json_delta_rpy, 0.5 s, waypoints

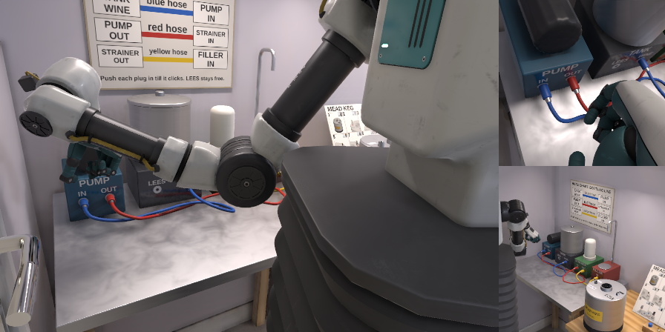R 500 -343 151, 31 11 -94, -36 -91 -22, 20, tips 17 22 107, 17 71 108, 6 43 74, -10 40 66, -22 40 59. Base. Camera 234 284 433, -11 -93 -35, -99 9 6

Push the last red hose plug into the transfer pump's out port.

{"arm": {"position": {"x": -3.2, "y": 6.8, "z": 3.3}, "rotation": {"roll": 0.1, "pitch": 0.0, "yaw": -0.1}, "thumb": {"thumb_x": -0.1, "thumb_y": 0.0, "thumb_z": 0.0}, "index": {"index_x": 0.0, "index_y": -0.1, "index_z": 0.1}, "middle": {"middle_x": -0.7, "middle_y": 0.7, "middle_z": -0.8}, "ring": {"ring_x": -0.1, "ring_y": 0.1, "ring_z": -0.7}, "little": {"little_x": 0.2, "little_y": 0.0, "little_z": 0.1}}}
